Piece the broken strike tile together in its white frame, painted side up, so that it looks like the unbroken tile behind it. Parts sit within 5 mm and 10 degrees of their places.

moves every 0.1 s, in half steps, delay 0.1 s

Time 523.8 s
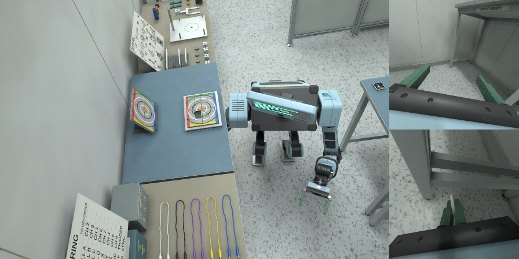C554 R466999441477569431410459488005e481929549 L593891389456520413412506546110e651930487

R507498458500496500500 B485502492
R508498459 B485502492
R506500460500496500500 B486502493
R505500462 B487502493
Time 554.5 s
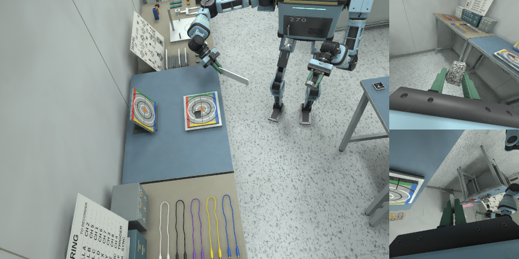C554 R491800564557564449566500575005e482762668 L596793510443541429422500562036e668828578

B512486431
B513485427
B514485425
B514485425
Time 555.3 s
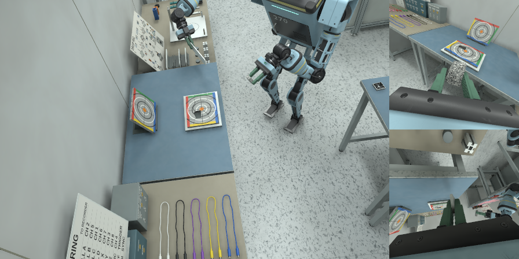C554 R452800624532564430591500542005e485762720 L526793533420541457453500588036e622827565

B509491453
B507493464
B504495476
B502498487
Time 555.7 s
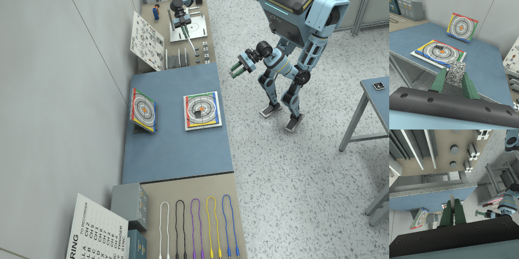C554 R444800651521564426596500527005e492762741 L503793548414541470467500595036e602827566

B505499493
B517498488
B532496477
B545494467
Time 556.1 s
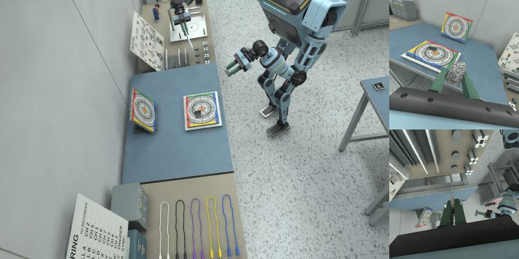C554 R441799655518564425597500523005e490762742 L496792551412541474471500596036e593828563

B552493461
B554492459
B550493462
B541494469
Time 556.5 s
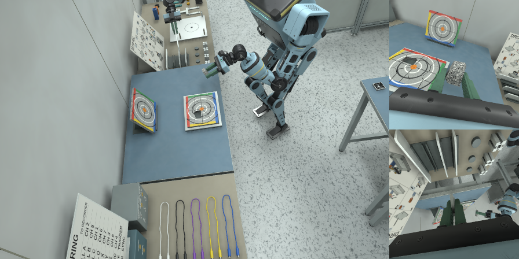C554 R421800664509564424599500512005e481762746 L463793554410541484483500598036e561827555

B527496479
B511498491
hold
hold
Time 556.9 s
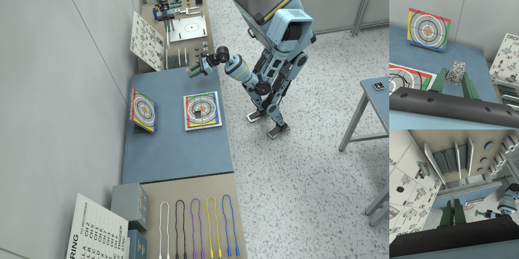C554 R412800670505564424600499507005e478762747 L449794557410541489488500599036e551827554

hold
hold
hold
hold
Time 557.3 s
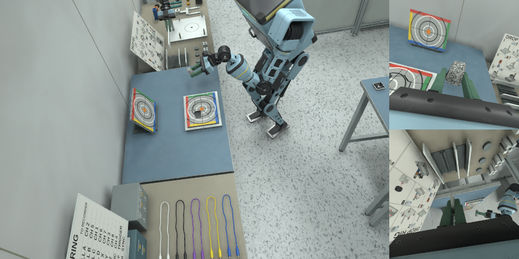C554 R413800670505564424600500507005e478762747 L450793558410541489488500599036e552828554

hold
R498514499
R496532499
R497552497500500500500
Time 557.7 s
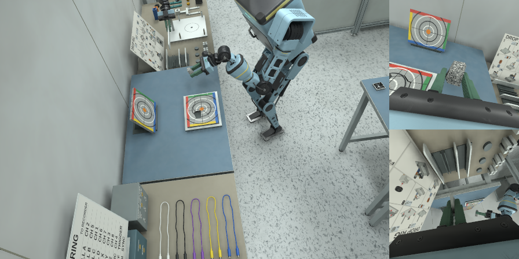C554 R413802670505564424600500507005e478763747 L450793558409541489488500599036e551828554

R495564496501502502500
R493572496
R495570496
R497556497
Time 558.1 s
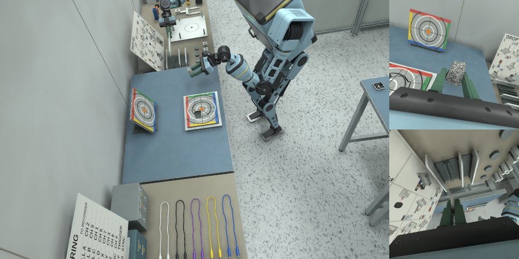C554 R412817669504565424600501506005e476768744 L450793558410541489488500599036e551828554

R496538499502500501500
R498520499
hold
hold
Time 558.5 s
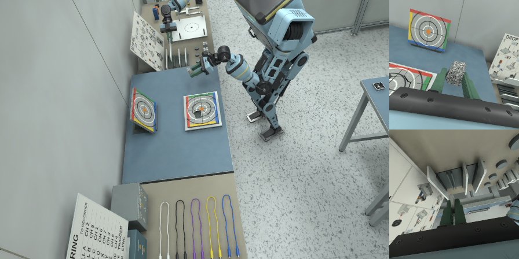C554 R411824669504566425600501506005e476770743 L450793558409541489488500599036e551827554

hold
R500514500
R500530500498500501500
R500552500
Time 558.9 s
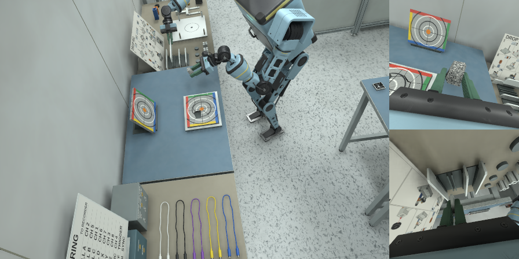C554 R411827669504565424600501506005e476771742 L450793558409541489488500599036e551828554

R499564502
R502556501e493518488
R502538501
R500518500
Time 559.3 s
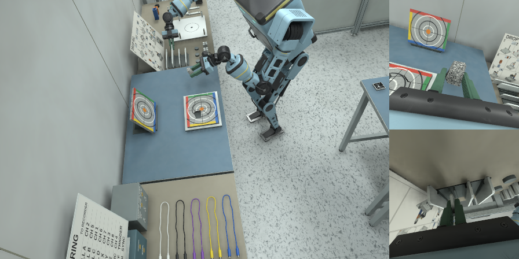C554 R411839669504565424600501506005e474776740 L450793558410541489488500599036e551828554

R500506500
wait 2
R500500500
R500504500
R500508500
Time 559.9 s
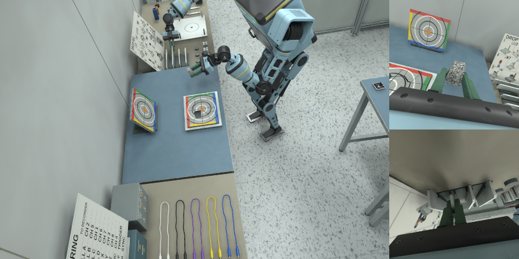C554 R411840669504565424600502506005e474776739 L450793558409541489488500599036e551828554

R500510500
R500512500
R500510500
R500508500
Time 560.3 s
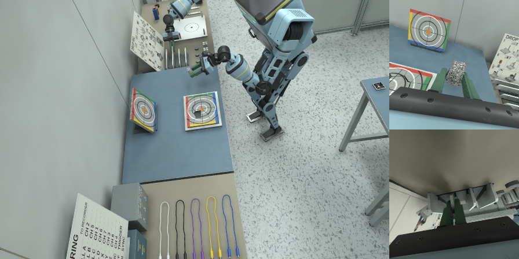C554 R411842669504565424600501506005e474777738 L450793558410541489488500599036e551828554

R500508500
R500510500
R500508500
R500506500
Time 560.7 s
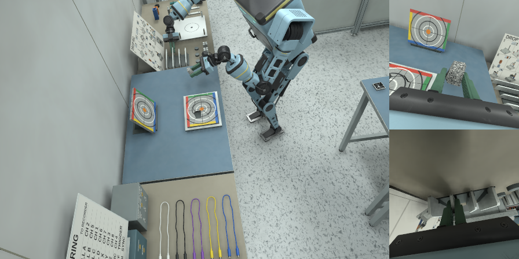C554 R411844669504565424600501506005e474778738 L450793558410541489488500599036e551828554

R500506500
R502506501
hold
R500500500500500500500
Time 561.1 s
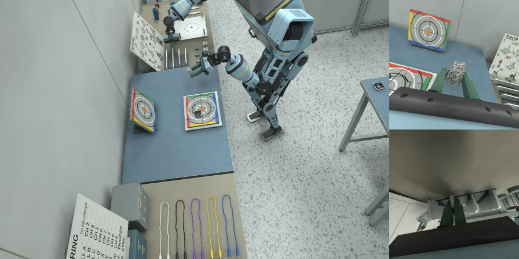C554 R411845669503565424600502506005e474779738 L450793558409541489488500599036e551828554

hold
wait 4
R502500501500500500519
hold
hold
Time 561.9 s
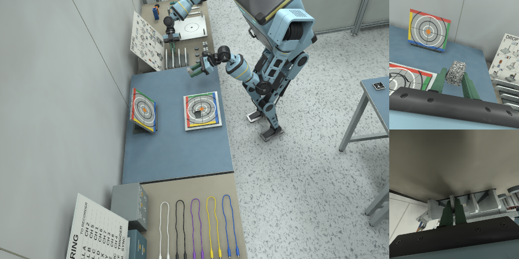C554 R411845669504565424600502506021e474779738 L450793558410541489488500599036e551828554

hold
hold
R500492500
R500484500
R500470500
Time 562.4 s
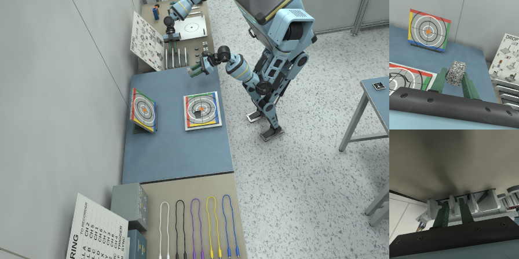C554 R411844669503565424600502506024e474778738 L450793558409541489488500599036e551828554

R500454500
R498434501
R498418499
R500410500
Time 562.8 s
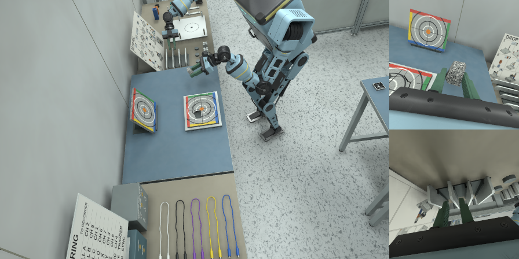C554 R411832669503565424600502506024e476772742 L450793558409541489488500599036e551828554

R500412500
R500428500
R500448500
R500472500
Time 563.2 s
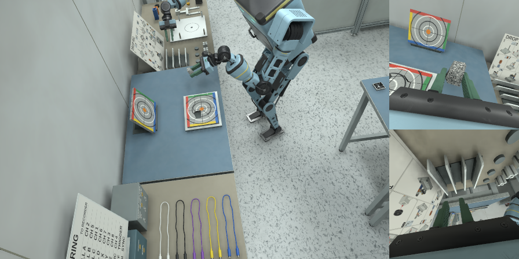C554 R411815669503565424600502506024e477767745 L450793558409541489488500599036e551828554

hold
hold
hold
R501484498500500500540 L500484500
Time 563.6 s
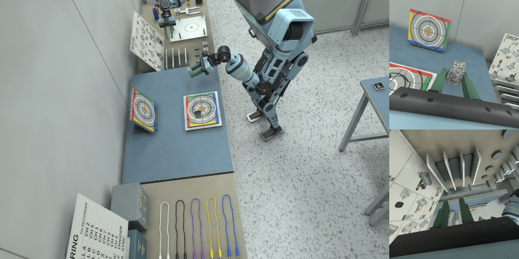C554 R411813669504565424600502506024e477767745 L450793558410541489488500599036e551828554

R500466500500500500540 L499470502502502499500
R500446500500500500535 L501460509516506496500
R501430496e499476504 L502454515535514494500
R505410485496496501500e498474501 L502456528555524490500
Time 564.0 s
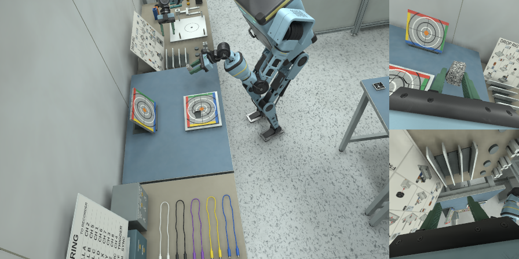C554 R411801669503565424600502506067e477763746 L450785560410544500493487599036e544824554

R514400467492492500500 L504462535572530489500
R526412437488488498500 L505466539579532487500
R535432412484482499500 L505468539579534487500e470482522
R541444400480478498500 L507466538579534487500e484488499
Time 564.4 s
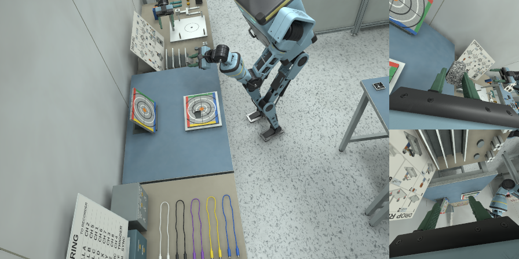C554 R416782656511558419599502515067e474761743 L451777568420539546511434575036e535819560

R543452394478478497500 L508466536579534487500e493494496
R545454395476478497500 L508464534581534487500e500500500
R544452396476478497500 L509462532579534489500e501502511
R544454396478480497500 L509468526568528489500e505506510
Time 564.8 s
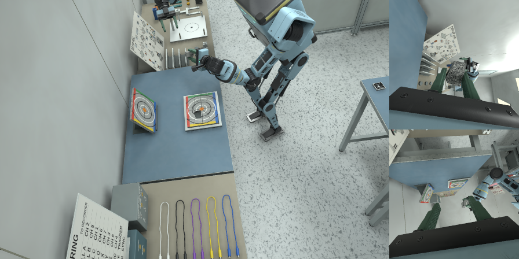C554 R426772633527543414595504531067e466764732 L453769575440506580515403519036e534819561

R544454396477480499500 L507472519555522492500e506506514
R544454396477478499500 L507480512542518494500e505506510
R544456398478478497500 L503486509528512496500e506506500
R546462397480482498500 L501494504513506498500e506504495
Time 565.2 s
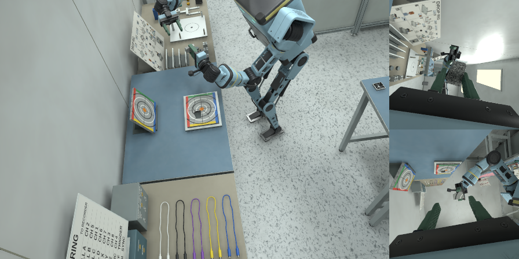C554 R436762610542528413589509546067e458767716 L454764578451482585510402485036e536820562

R546470399484484499500 L501496502504502499500
R543486413490490499500
R538504432494498498500e490506457
R530510451498500499500
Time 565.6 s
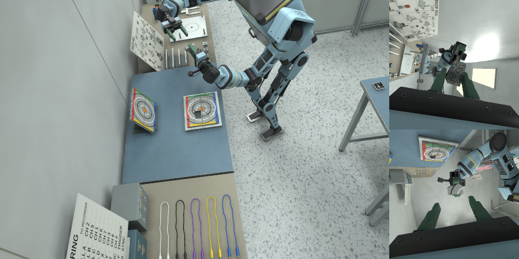C554 R444758592549521415585513552067e454769704 L454764578452480585510402482036e536820562

R519506466
R509502484
R503502497
L500500500
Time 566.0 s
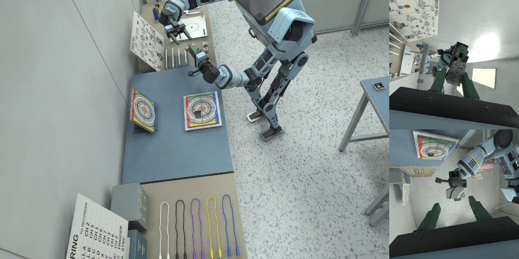C554 R448759586549520415585513551067e453769699 L454764578452480585510402483036e536820562

hold
R502502499
R512506489
R519510479498500499500
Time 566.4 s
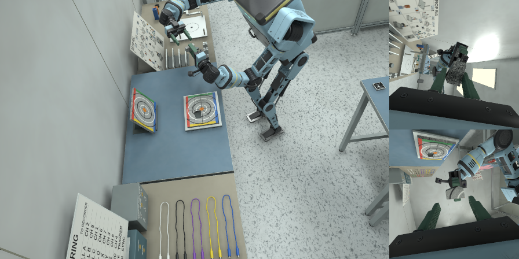C554 R449760585549520415585513551067e453770699 L454764578452480585510402483036e536820562

R521510473
R517510472
R514506475
R510504482
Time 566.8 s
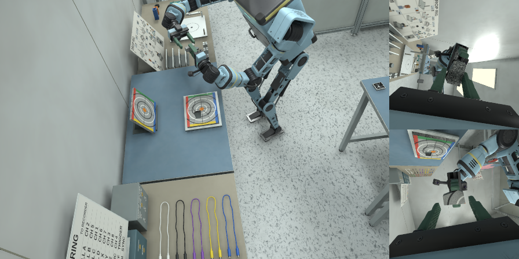C554 R453762579549519415585513551067e453771695 L454764578452480585510402483036e536820562

R506502487
R504502493
hold
hold
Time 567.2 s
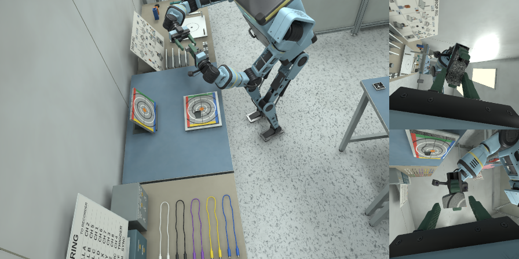C554 R454763577549519415585513551067e453771694 L454764578452480585510402483036e536820562

R500500500
hold
R500500500500500500460
R500500500500500500460
R500500500500500500460
R500500500500500500460
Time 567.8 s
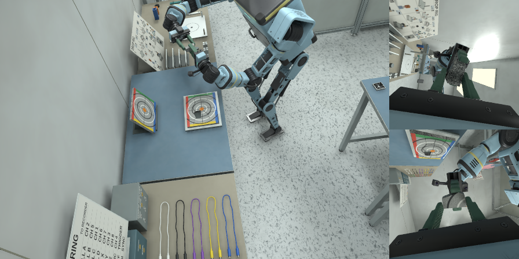C554 R454763577549519415585513551053e453771694 L454764578452480585510402483036e536820562

R500500500500500500490
R500500500500500500490
R500500500500500500490
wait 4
L500500500500500500524
hold
hold
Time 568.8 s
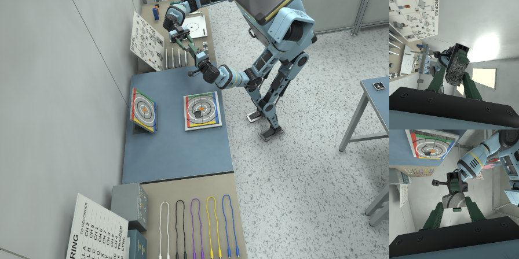C554 R454763577549519415585513551052e453771694 L454764578452480585510402483050e536820562

hold
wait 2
L504502493
L512504481
L521508465
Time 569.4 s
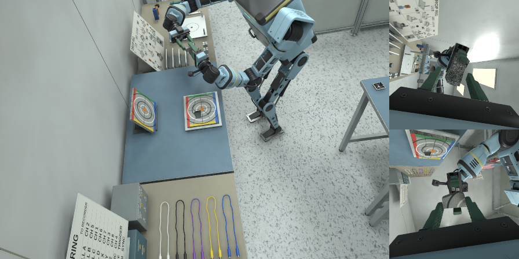C554 R454763577549519415585513551052e453771694 L455764578452480585510402483060e536820562

L529514446
L539520428494496500500
L547526410479490500500
L546530399460482502500
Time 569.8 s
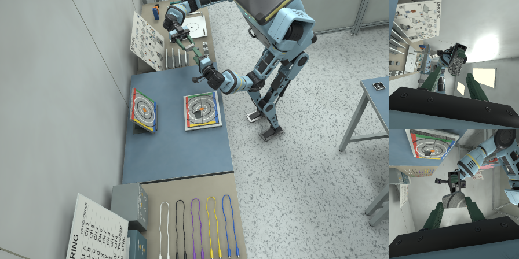C554 R454763577548519415585513551052e453771694 L462768564449484585510401487060e543823551

L540534397436472503500e542490410
L532536403422464503500
L528532408415462503500
R502504501503496505500 L526530410415462503500
